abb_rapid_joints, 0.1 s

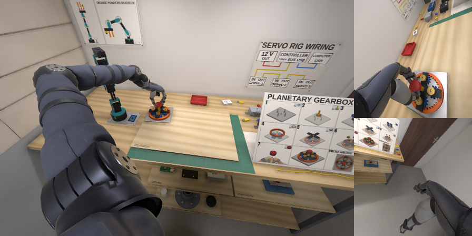R joints 38 123 -29 123 107 -51 18, 388 -434 268, 0 0 -100, 100 0 0, 96, tips 15 -12 123, 21 106 124, 4 106 125, -13 107 122, -28 104 102. L joints 23 100 -44 75 129 -42 -41, 437 662 94, 0 0 -100, -100 8 0, 26, tips 15 -26 124, 25 -66 126, 5 -66 125, -10 -43 56, -22 -42 51. Torso joints 585. Base. Head 52 40. Camera 103 67 547, 47 60 -64, 79 -62 0
T_ROB_R: MoveAbsJ [38.2,122.5,-29.1,123.4,107.3,-51.5,18.4], vmax, fine, tool0;
T_ROB_R: g_MoveTo 96.0;
T_ROB_R: Set_thumb [14.9,-12.0,123.1];
T_ROB_R: Set_index [21.1,105.6,124.2];
T_ROB_R: Set_middle [3.9,106.2,125.3];
T_ROB_R: Set_ring [-12.5,106.7,121.6];
T_ROB_R: Set_little [-28.2,104.4,102.2];
T_ROB_L: MoveAbsJ [23.1,100.2,-43.5,74.9,129.5,-42.3,-41.3], vmax, fine, tool0;
T_ROB_L: g_MoveTo 25.8;
T_ROB_L: Set_thumb [14.9,-25.5,124.1];
T_ROB_L: Set_index [24.6,-66.2,125.8];
T_ROB_L: Set_middle [5.4,-66.4,124.7];
T_ROB_L: Set_ring [-10.5,-43.0,55.7];
T_ROB_L: Set_little [-21.9,-41.7,50.7];
Set_torso [585.2];
Set_base [0.0,0.0,0.0];
Set_head [51.9,39.9];

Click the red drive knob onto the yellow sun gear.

T_ROB_R: MoveAbsJ [38.2,122.5,-29.0,123.4,107.3,-51.5,18.4], vmax, fine, tool0;
T_ROB_L: MoveAbsJ [23.1,99.7,-43.6,74.4,129.5,-42.4,-41.6], vmax, fine, tool0;
T_ROB_L: g_MoveTo 11.2;
T_ROB_L: Set_thumb [15.8,-46.5,118.2];
T_ROB_L: Set_index [22.5,-53.9,122.3];
T_ROB_L: Set_middle [5.4,-57.4,121.5];
T_ROB_L: Set_ring [-10.7,-43.3,55.6];
T_ROB_L: Set_little [-21.3,-41.3,51.3];
Set_base [-0.1,0.0,0.0];
